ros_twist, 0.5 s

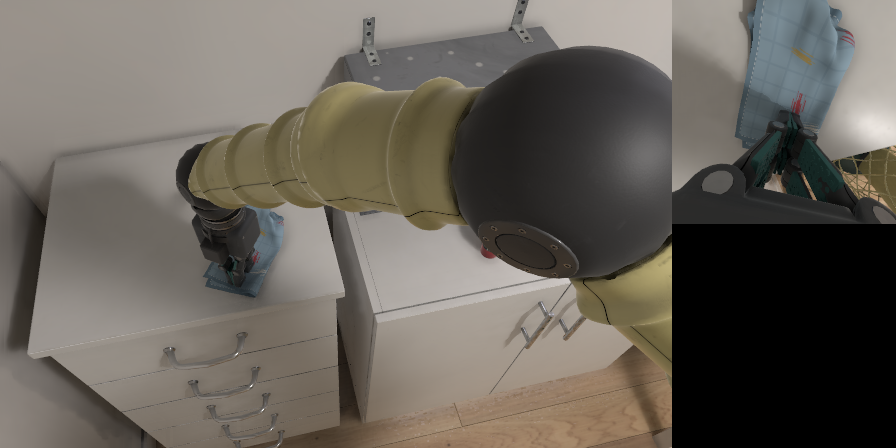R 853 -199 168, 0 1 -100, -98 -19 0, 0. Camera 478 69 892, 33 -48 -81, -84 -54 -1

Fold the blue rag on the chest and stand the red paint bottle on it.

twist: {linear: {x: 0.034, y: 0.031, z: 0.002}, angular: {x: 0.00, y: 0.00, z: -0.33}}
gripper: {position: 0.000}
